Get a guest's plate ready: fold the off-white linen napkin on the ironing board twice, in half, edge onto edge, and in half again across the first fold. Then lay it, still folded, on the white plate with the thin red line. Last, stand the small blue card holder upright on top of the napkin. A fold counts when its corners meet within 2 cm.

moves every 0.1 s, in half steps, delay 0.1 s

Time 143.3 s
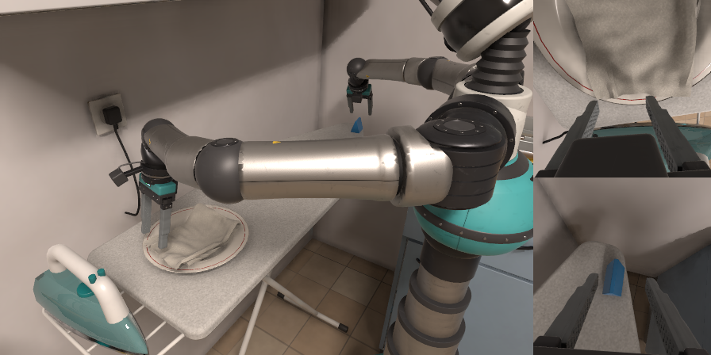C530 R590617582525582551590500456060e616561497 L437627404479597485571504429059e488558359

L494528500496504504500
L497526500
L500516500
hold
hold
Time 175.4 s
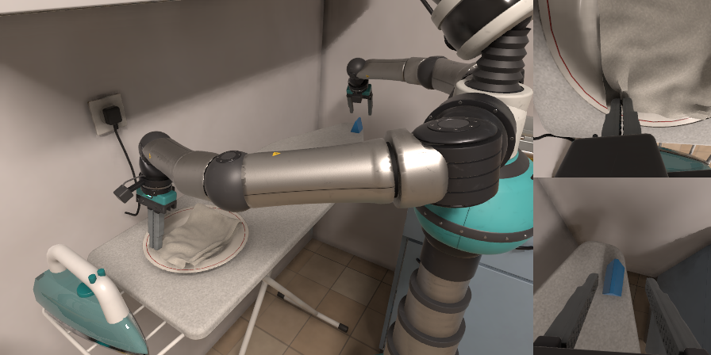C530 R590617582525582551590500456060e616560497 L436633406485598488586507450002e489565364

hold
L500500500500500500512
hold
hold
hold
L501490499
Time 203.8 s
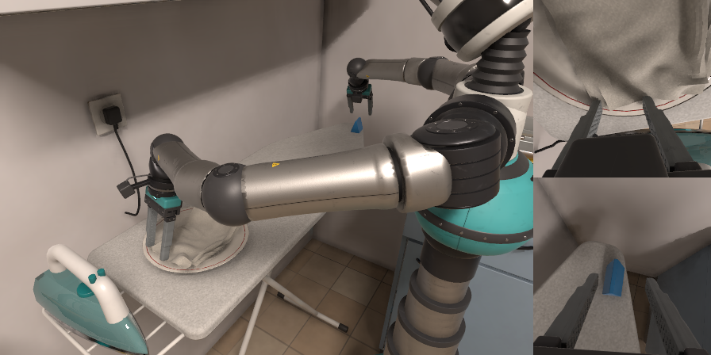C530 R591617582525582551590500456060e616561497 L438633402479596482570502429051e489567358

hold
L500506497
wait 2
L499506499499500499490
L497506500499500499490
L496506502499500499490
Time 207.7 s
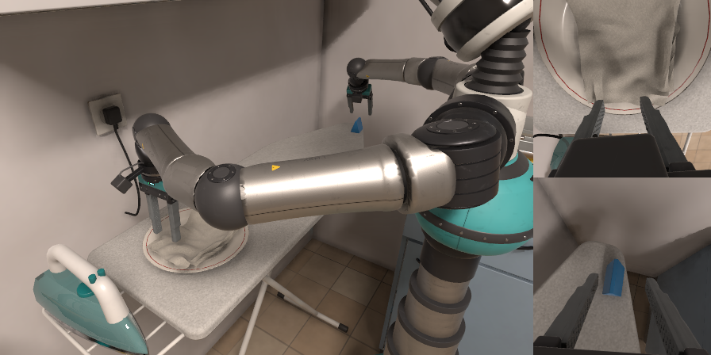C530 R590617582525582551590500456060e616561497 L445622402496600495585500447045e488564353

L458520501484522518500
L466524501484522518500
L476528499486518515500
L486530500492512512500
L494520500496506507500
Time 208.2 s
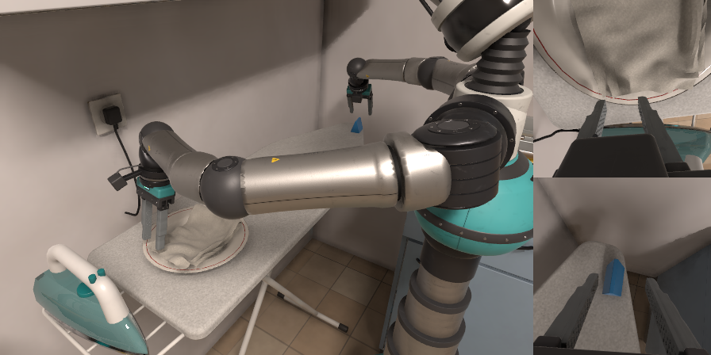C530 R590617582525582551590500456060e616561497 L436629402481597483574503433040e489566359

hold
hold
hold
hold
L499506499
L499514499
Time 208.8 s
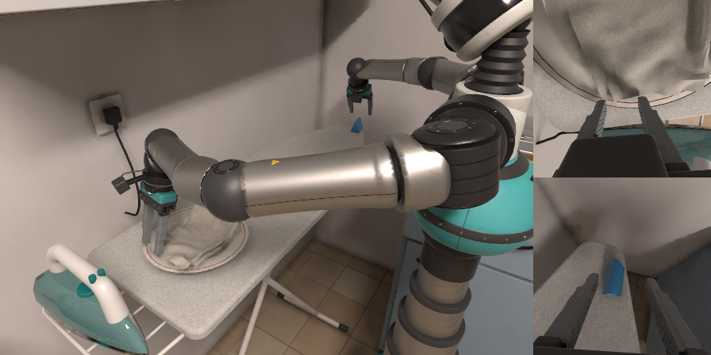C530 R590617582525582551590500456060e616561497 L436631402478596483573504431040e489566359

L500516500
L501514501
L501512501
L501510499
hold
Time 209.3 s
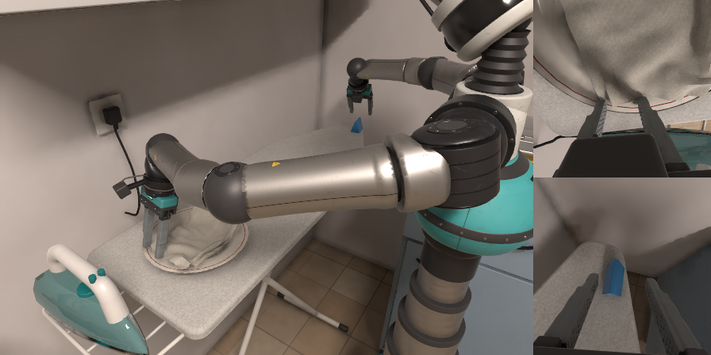C530 R591617582525582551590500456060e616561497 L436633402478596483573504431040e489567360

hold
hold
L499508499499500499490
L497508500499500499490
L496506502
hold
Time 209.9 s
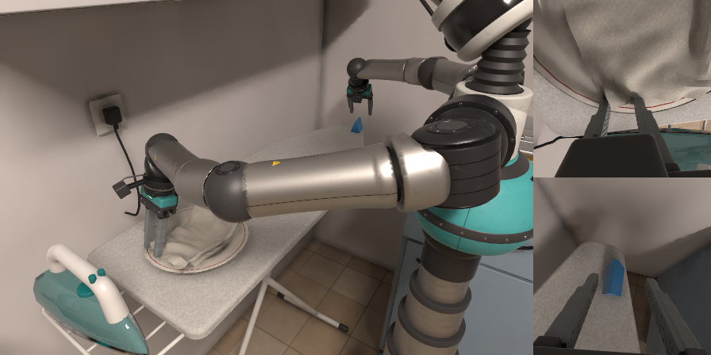C530 R591617582525582551590500456060e616561497 L435633403479596482573503431030e489567361

L497506500
hold
hold
L499506499500500500503
L499506499500500500503
hold
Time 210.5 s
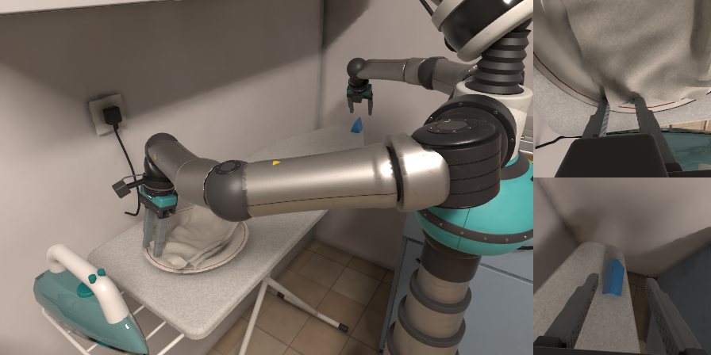C530 R591617582525582551590500456060e616561497 L435633403478596483572504431032e489567361

L500506497500498500497
hold
L500506497499500499500
hold
hold
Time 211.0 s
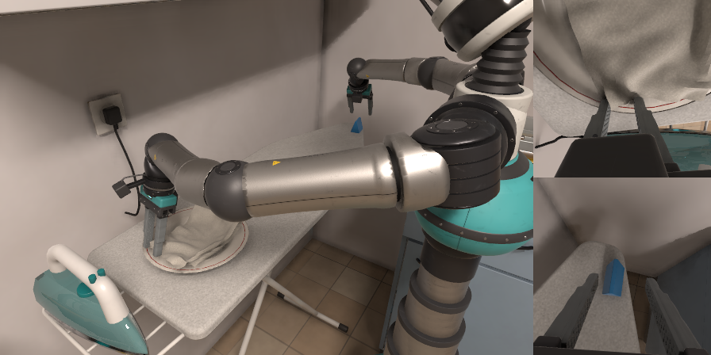C530 R591617582525582551590500456060e616561497 L435633403478596483573504431029e489567361

L503490497
L506476497501498499503
L513462498504494496500
L524458498508490491500
L532464498512486487500
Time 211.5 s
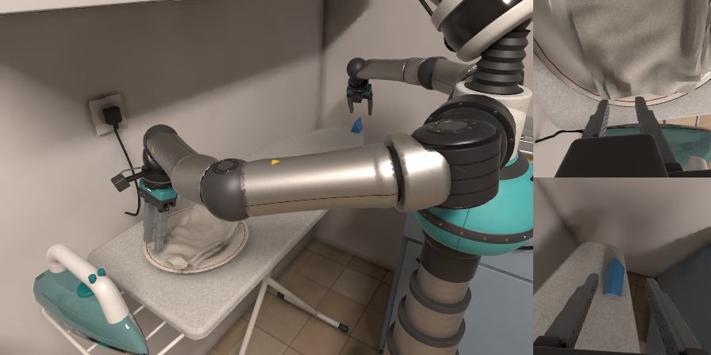C530 R590617582525582551590500456060e616561497 L438626403482597485576504435032e489565358

L535476497515482481500
L532486498515480481500
L527492501515482484500
L517498499510488490500
L506500500
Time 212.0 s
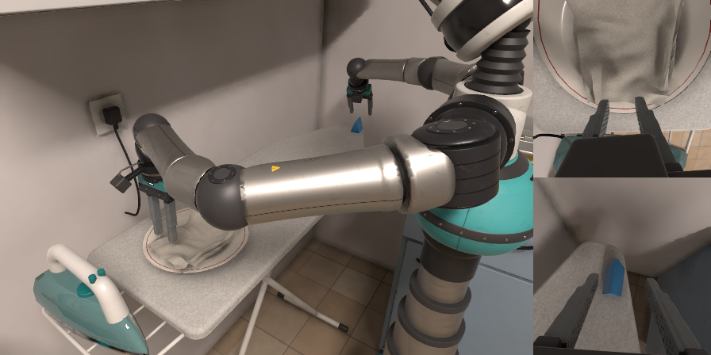C530 R590617582525582551590500456060e616561497 L445622402497600496585500447032e488565352

hold
hold
R497520509508504497500
R496540516514506494500
R495552520512506493500
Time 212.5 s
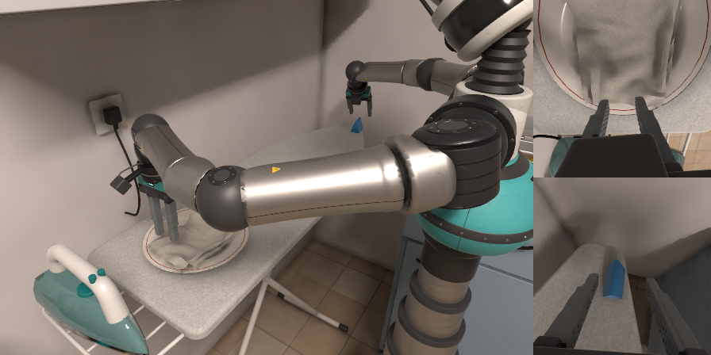C530 R590621583528579555589500454060e613563497 L445622402498600496585500447032e488565352

R499554521510504495500
R503550520
R508542515
R503524508
R500508503
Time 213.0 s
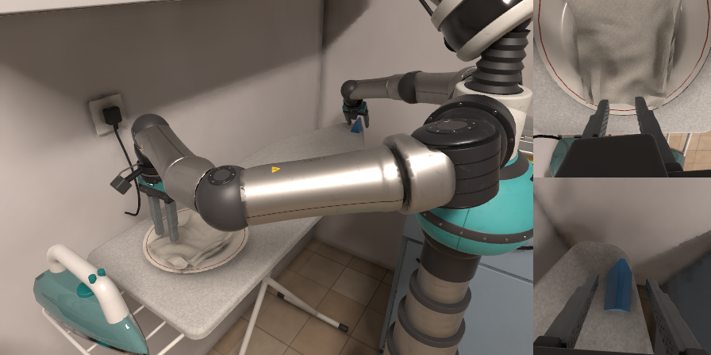C530 R591633588531576557588500452060e602570495 L445622402498600496585500447032e488565352

hold
R501500501501502499500
hold
R499498499500500500500
hold
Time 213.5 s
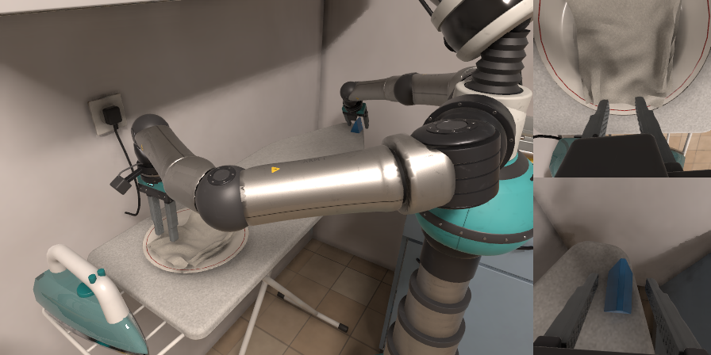C530 R591633588532575558588500452060e601570495 L445622402498600496585500447032e488565352

hold
hold
hold
R501500501
hold
hold
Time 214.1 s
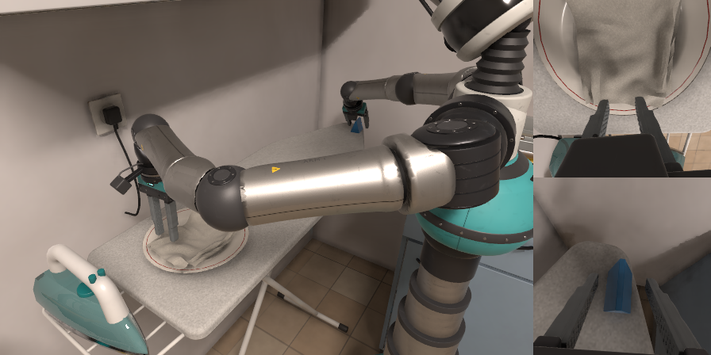C530 R591633588531576558588500452060e601570495 L445622402498600496585500447032e488565352

hold
R500500500500500500495
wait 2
R500500500500500500495
hold
R500500500500500500495
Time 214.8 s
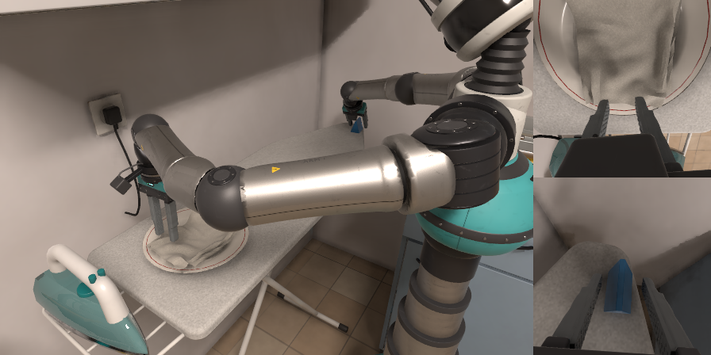C530 R591633588531576558588500452050e601570495 L445622402498600496585500447032e488565352

hold
R500500500500500500495
hold
R500500500500500500495
hold
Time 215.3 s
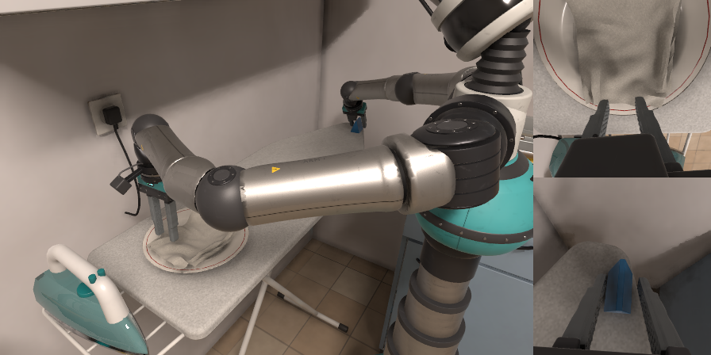C530 R591633588531576558588500452035e601570495 L445622402498600496585500447032e488565352

R500500500500500500495
hold
R500500500500500500495
hold
R500500500500500500495
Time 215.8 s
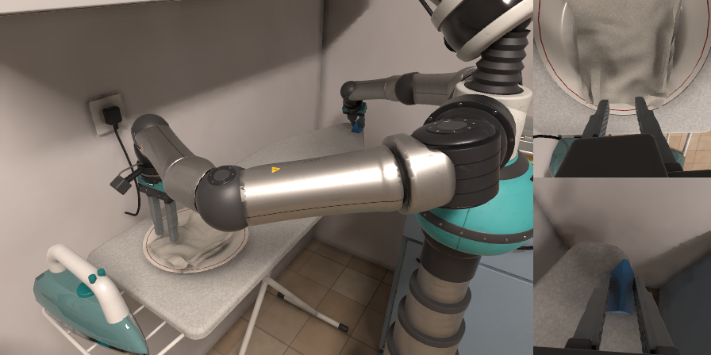C530 R591633588531575558588500452027e601570495 L445622402498600496585500447032e488565352

hold
R500500500500500500495
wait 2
R496476493 L500492500
R488454486500498500500 L501482499
R479444472500492500500 L504464496500498500500
R468448459500486500500 L504450493500496500500
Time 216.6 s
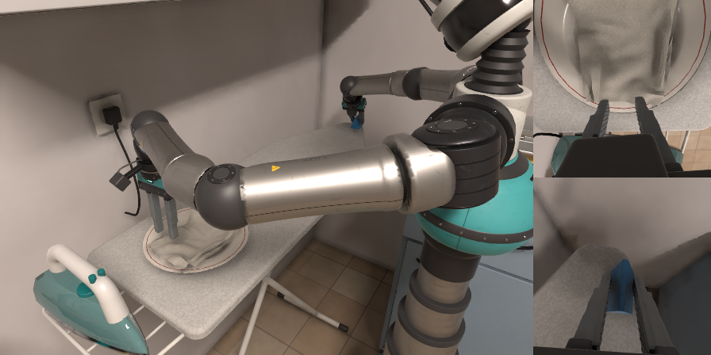C530 R588625585530575559589500454027e610565497 L446618402498600496585500448032e488563351

R459450445500478500500 L509440487503490500500
R447454431499468499500 L516430480506482500500
R437458419499462501500 L523428467507476498500
R429466412499460501500e541478497 L528430458507474498500
R428472408497462500500 L531440449506476497500e509476437
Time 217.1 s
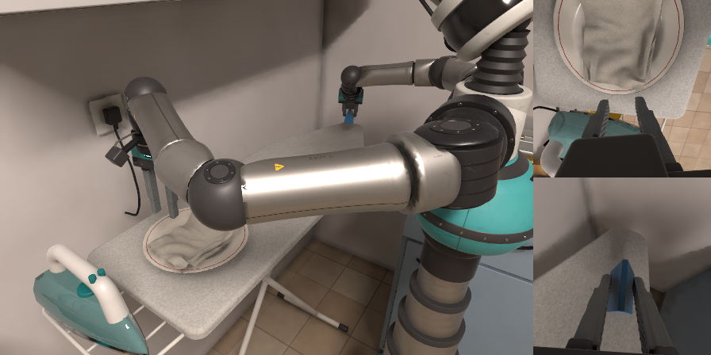C530 R573613566511575565598501482027e627559496 L451600395498600500593502463032e488557341

R426476406499466499500 L531448444506478497500
R423480406500466500500 L531454441506478497500e518478432
R422482405499468501500e496496502 L531462438504478498500e523478431
R423484406497470500500e479496505 L528470435504480498500
R423488406499470499500 L523478434506482497500
